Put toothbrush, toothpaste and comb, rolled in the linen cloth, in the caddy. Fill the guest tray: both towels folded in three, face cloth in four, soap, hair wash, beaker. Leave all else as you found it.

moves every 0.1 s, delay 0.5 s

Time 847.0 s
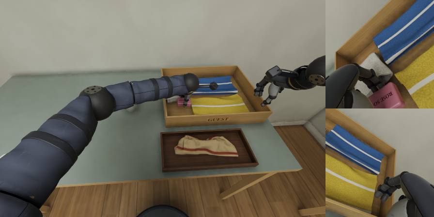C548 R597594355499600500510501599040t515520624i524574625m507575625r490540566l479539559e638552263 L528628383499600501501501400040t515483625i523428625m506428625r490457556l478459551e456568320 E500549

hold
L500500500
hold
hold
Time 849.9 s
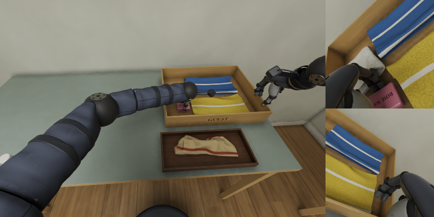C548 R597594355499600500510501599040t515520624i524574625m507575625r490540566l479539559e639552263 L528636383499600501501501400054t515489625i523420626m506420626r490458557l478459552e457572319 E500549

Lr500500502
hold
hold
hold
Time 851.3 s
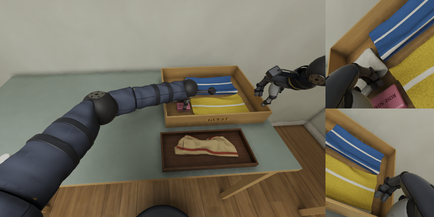C548 R597594355499600500510501599040t515520624i524574625m507575625r490540566l479539559e638552263 L528631383499600501501501400056t515489625i523418626m506417626r490459566l478461559e457571320 E500549

L492466491
L494477494
L498492497
hold
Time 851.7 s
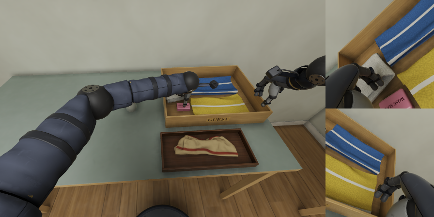C548 R597594355499600500510501599040t515520624i524574625m507575625r490540566l479539559e638552263 L527621382499600501501501400056t515489625i523418626m506417626r490459566l478461559e454565321 E500549

hold
L482498493500499500500i500499500
L463495485500498500500t500501500m500499500e458496500
L453492482500498500500e450494498
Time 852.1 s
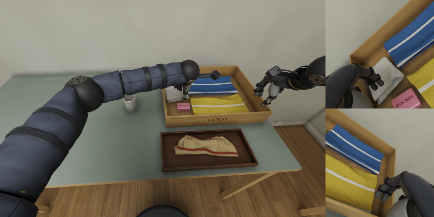C548 R597594355499600500510500599040t515520624i524574625m507575625r490540566l479539559e639552263 L525612379499600501501501400056t515489625i523418626m506417626r490459566l478461559e450561322 E500549

L453491482499498500500i500499500e452494495
L455491481499497500500e453495492
L457491481t500501500i500499500m500499500e456494490
L457493481499498500500
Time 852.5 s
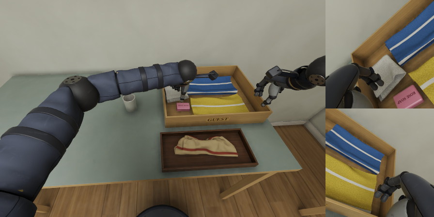C548 R597594355499600499510501599040t515520624i524574625m507575625r490540566l479539559e638552263 L517611376499600501503501400057t515489625i523417626m506417626r490459566l478461559e441560322 E500549

L457495481499497500500t500502500i500499500m500498500
L456497481499497500500m500499500
L456497481500498501500i500499500m500499500
L456498481500498501500e460495477
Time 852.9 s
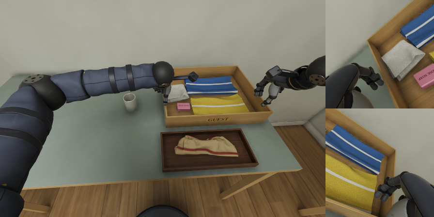C548 R597594355499600499510501599040t515520624i524574625m507575625r490540566l479539559e638552263 L498607368499600501506501400058t515490625i523416626m506416626r490459566l478461559e421558319 E500549

L457498480499497500500
L457499480499497500500
L456500479499497500500i500499500
L457500480
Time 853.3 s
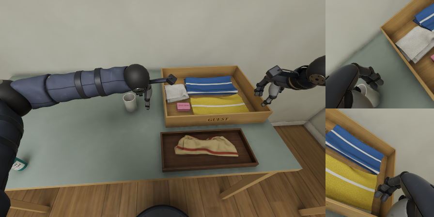C548 R597594355499600500510501599040t515520624i524574625m507575625r490540566l479539559e639552263 L480605359499600501510501400061t515491625i524416626m506415626r490459566l478461559e404558311 E500549

L458500480500498500500
L458501479500497501500e469494460
L457501479499497501500t500501500m500499500
L457500478499497500500
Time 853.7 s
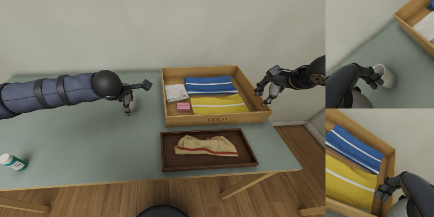C548 R597593355499600500510501599040t515520624i524574625m507575625r490540566l479539559e639552263 L461604350500600500514501401061t515491625i524415626m506415626r490459566l478461559e387556298 E500549

L456501477500497500500
L455500478500498500500
L455499479500498500500i500499500
L457501479500497500500
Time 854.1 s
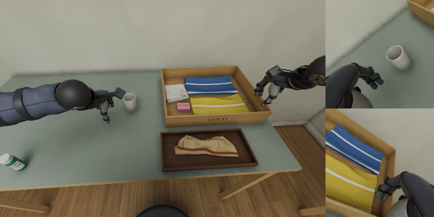C548 R597594355499600499510501599040t515520624i524574625m507575625r490540566l479539559e639552263 L443605341499600500518501402062t515492625i524414626m506415626r490459566l478461559e374555280 E500549

L458503479500497500500
L459502478499497500500
L458501478499497500500t500501500m500499500
L457501478500497500500e504494446
